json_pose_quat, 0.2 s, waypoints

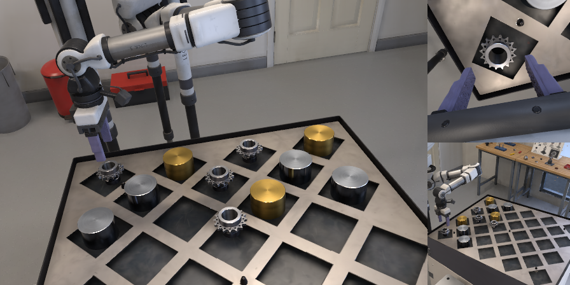R 446 -240 97, 10 -5 -99, 86 -50 11, 70. Base. Camera 1187 -353 676, -66 37 -65, 55 83 -8
{"arm": {"position": [0.446, -0.240, 0.097], "rotation": [0.045, 0.866, 0.497, 0.030], "gripper": 0.070}, "base": [0.000, 0.000, 0.000]}

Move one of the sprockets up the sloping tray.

{"arm": {"position": [0.445, -0.241, 0.083], "rotation": [0.048, 0.851, 0.523, 0.033], "gripper": 0.066}, "base": [0.000, -0.001, 0.001]}
